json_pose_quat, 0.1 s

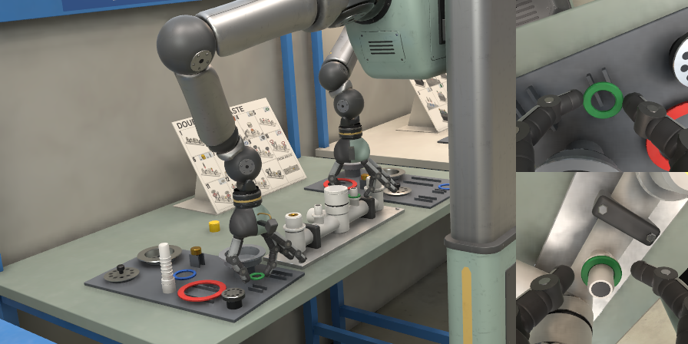R 289 -80 91, 0 0 -100, -82 -57 0, 46, tips 0 -32 145, 23 102 130, 0 31 147, -23 101 131. L 230 377 50, -6 2 -100, 36 93 0, 31, tips 0 26 145, 23 -101 131, 0 -23 147, -23 -97 134. Base. Camera -762 1426 641, 65 -71 -25, -75 -66 -9
{"right": {"position": [0.289, -0.080, 0.091], "rotation": [0.001, 0.885, -0.465, -0.001], "gripper": 0.046, "thumb": [0.000, -0.032, 0.145], "index": [0.023, 0.102, 0.130], "middle": [0.000, 0.031, 0.147], "ring": [-0.023, 0.101, 0.131]}, "left": {"position": [0.230, 0.377, 0.050], "rotation": [0.032, -0.182, -0.983, -0.005], "gripper": 0.031, "thumb": [0.000, 0.026, 0.145], "index": [0.023, -0.101, 0.131], "middle": [0.000, -0.023, 0.147], "ring": [-0.023, -0.097, 0.134]}, "base": [0.000, 0.000, 0.000]}

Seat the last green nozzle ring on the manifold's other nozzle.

{"right": {"position": [0.288, -0.080, 0.095], "index": [0.023, 0.102, 0.129], "middle": [0.000, 0.032, 0.147], "ring": [-0.023, 0.103, 0.128]}, "left": {"rotation": [0.032, -0.182, -0.983, -0.006], "gripper": 0.029, "thumb": [0.000, 0.025, 0.145], "middle": [0.000, -0.022, 0.147], "ring": [-0.023, -0.101, 0.130]}}
